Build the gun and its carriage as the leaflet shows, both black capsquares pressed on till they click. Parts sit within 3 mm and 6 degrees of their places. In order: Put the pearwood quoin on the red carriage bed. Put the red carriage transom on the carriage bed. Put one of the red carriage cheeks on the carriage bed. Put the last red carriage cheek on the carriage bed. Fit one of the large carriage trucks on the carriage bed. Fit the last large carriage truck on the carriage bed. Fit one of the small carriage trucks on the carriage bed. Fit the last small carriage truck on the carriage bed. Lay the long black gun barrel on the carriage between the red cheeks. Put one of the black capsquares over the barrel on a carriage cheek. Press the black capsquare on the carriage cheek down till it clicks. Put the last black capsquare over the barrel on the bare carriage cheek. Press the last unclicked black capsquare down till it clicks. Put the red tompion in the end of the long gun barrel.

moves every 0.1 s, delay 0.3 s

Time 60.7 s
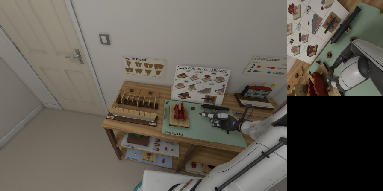C545 R601664367416532544554560560017t522540677i522593678m509564589r485561580l469560573e582548279

R482503500509481479500
R482508500509480479500
R484512500509480479500
R485515501508480480500
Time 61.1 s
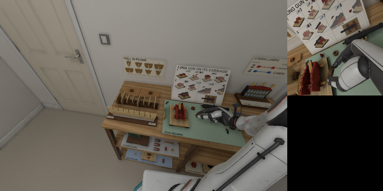C545 R594665367421556526549531581017t522540677i522593678m509564589r485561580l469560573e577545278

R485515501507481482500
R485511501506485487500
R485506501504489491500
R491502501
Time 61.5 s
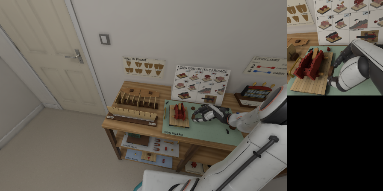C545 R588672367436576512527507596017t522540677i522593678m509564589r485561580l469560573e574544280

Rt501508498i501492498
R500499499t500505499i500495499
Rt500504499i500496499m500499502r500500502l501499502
Rm500499504r500499503
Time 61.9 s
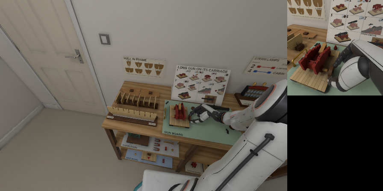C545 R584675367444583508514500599017t522540677i522593678m509564589r485561580l469560573e572544282

Rr500499503l501499503
Rm500500503l501499502
R500499499
hold
hold
